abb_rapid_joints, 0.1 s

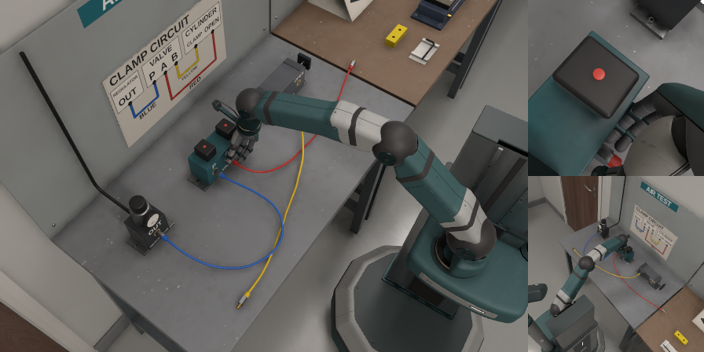R joints 83 40 64 70 104, 167 -641 58, 61 -16 -78, -78 4 -62, 27, tips 15 26 124, 21 68 125, 4 68 125. Torso joints 482. Base. Camera 785 -119 1238, -44 -30 -85, -55 83 -1
MoveAbsJ [83.0,40.4,63.7,69.7,104.2], vmax, fine, tool0;
g_MoveTo 27.2;
Set_thumb [14.6,26.0,123.9];
Set_index [21.0,67.9,125.4];
Set_middle [4.5,68.4,125.2];
Set_torso [482.1];
Set_base [0.0,0.0,0.0];

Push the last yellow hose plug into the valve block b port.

MoveAbsJ [84.0,36.9,66.4,70.2,102.3], vmax, fine, tool0;
g_MoveTo 27.1;
Set_thumb [14.9,25.6,123.9];
Set_index [20.9,67.8,125.4];
Set_middle [4.5,69.3,125.3];
Set_base [0.1,0.0,0.0];
